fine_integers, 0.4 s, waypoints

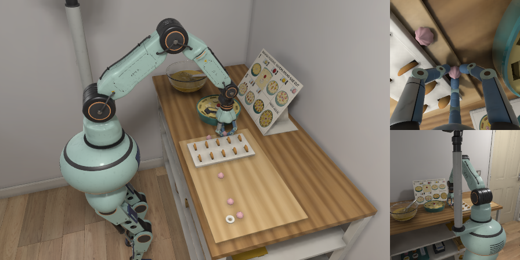R 529 9 26, 1 0 -100, 87 50 1, 22, tips 0 -19 146, 16 9 146, -17 10 146. Base. Camera 104 -980 921, 21 74 -63, 96 -27 0
52851,921,2623,15715,27136,60,2208,0,-1911,14585,1638,935,14633,-1655,963,14619,0,0,0

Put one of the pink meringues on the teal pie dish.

53114,1693,5879,15483,27276,61,729,0,-1673,14486,1301,703,14402,-1269,774,14468,-5,-22,-1
